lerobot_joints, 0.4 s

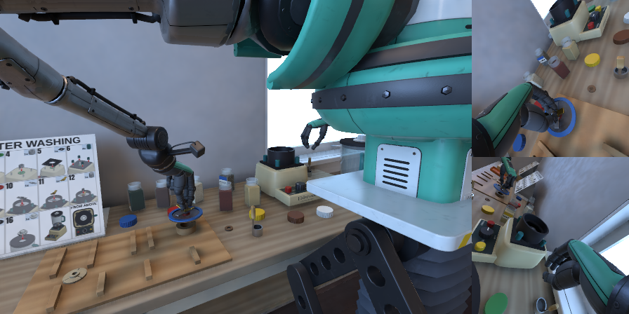R joints -61 139 14 78 -148 -45 -119, 540 -271 150, 12 24 -96, 42 87 26, 10, tips 15 35 124, 21 59 125, 4 60 125, -12 60 122, -27 62 109. L joints 31 90 -61 123 68 -25 3, 369 288 80, 0 0 -100, -81 59 0, 7, tips 15 -37 124, 23 -57 125, 6 -59 125, -10 -43 56, -22 -41 51. Torso joints 335. Base. Camera -214 372 343, 90 -36 -24, -38 -92 -3
{"right_j1.pos": -60.5, "right_j2.pos": 139.2, "right_j3.pos": 13.9, "right_j4.pos": 77.7, "right_j5.pos": -148.2, "right_j6.pos": -45.2, "right_j7.pos": -119.1, "right_grip.pos": 10, "right_thumb_x.pos": 15.2, "right_thumb_y.pos": 34.7, "right_thumb_z.pos": 124.4, "right_index_x.pos": 20.8, "right_index_y.pos": 59.0, "right_index_z.pos": 125.3, "right_middle_x.pos": 3.8, "right_middle_y.pos": 59.6, "right_middle_z.pos": 125.3, "right_ring_x.pos": -12.3, "right_ring_y.pos": 59.8, "right_ring_z.pos": 122.0, "right_little_x.pos": -27.2, "right_little_y.pos": 61.6, "right_little_z.pos": 109.2, "left_j1.pos": 30.6, "left_j2.pos": 90.2, "left_j3.pos": -61.2, "left_j4.pos": 122.8, "left_j5.pos": 68.5, "left_j6.pos": -25.3, "left_j7.pos": 3.1, "left_grip.pos": 7, "left_thumb_x.pos": 15.3, "left_thumb_y.pos": -36.7, "left_thumb_z.pos": 124.4, "left_index_x.pos": 23.5, "left_index_y.pos": -57.4, "left_index_z.pos": 125.1, "left_middle_x.pos": 6.2, "left_middle_y.pos": -59.1, "left_middle_z.pos": 125.3, "left_ring_x.pos": -10.2, "left_ring_y.pos": -42.7, "left_ring_z.pos": 55.8, "left_little_x.pos": -21.8, "left_little_y.pos": -41.4, "left_little_z.pos": 51.1, "t1.pos": 334.9, "forward.pos": 0.0, "left.pos": 0.0, "turn_left.pos": 0.0}

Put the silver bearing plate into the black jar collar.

{"right_j1.pos": -60.5, "right_j2.pos": 139.2, "right_j3.pos": 13.9, "right_j4.pos": 77.7, "right_j5.pos": -148.2, "right_j6.pos": -45.2, "right_j7.pos": -119.1, "right_grip.pos": 10, "right_thumb_x.pos": 15.1, "right_thumb_y.pos": 34.7, "right_thumb_z.pos": 124.5, "right_index_x.pos": 20.8, "right_index_y.pos": 59.1, "right_index_z.pos": 125.0, "right_middle_x.pos": 3.8, "right_middle_y.pos": 59.4, "right_middle_z.pos": 125.0, "right_ring_x.pos": -12.4, "right_ring_y.pos": 59.8, "right_ring_z.pos": 122.1, "right_little_x.pos": -27.3, "right_little_y.pos": 61.5, "right_little_z.pos": 109.2, "left_j1.pos": 30.9, "left_j2.pos": 92.8, "left_j3.pos": -60.8, "left_j4.pos": 124.6, "left_j5.pos": 71.2, "left_j6.pos": -23.4, "left_j7.pos": 1.6, "left_grip.pos": 0, "left_thumb_x.pos": 17.9, "left_thumb_y.pos": -53.6, "left_thumb_z.pos": 118.4, "left_index_x.pos": 21.7, "left_index_y.pos": -47.7, "left_index_z.pos": 121.3, "left_middle_x.pos": 5.8, "left_middle_y.pos": -50.4, "left_middle_z.pos": 121.3, "left_ring_x.pos": -10.3, "left_ring_y.pos": -42.9, "left_ring_z.pos": 55.4, "left_little_x.pos": -21.4, "left_little_y.pos": -41.4, "left_little_z.pos": 51.2, "t1.pos": 334.9, "forward.pos": 0.0, "left.pos": 0.0, "turn_left.pos": 0.0}
